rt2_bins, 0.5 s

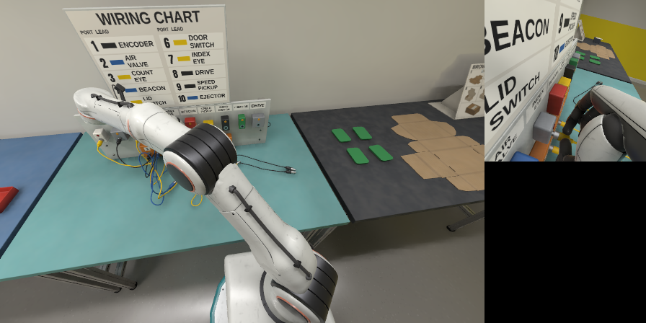R 625 355 992, 37 -1 -93, -3 -100 0, 0, tips 23 52 154, 26 80 156, 9 65 89, -15 61 80, -31 59 72. Base. Head -8 49. Camera 18 148 1495, 65 -9 -75, -14 -99 0

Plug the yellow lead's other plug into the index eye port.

0 133 128 129 128 128 128 255 128 128 128 128 128 128 128 128 128 128 128 128 128 128 128 128 128 128 128 128
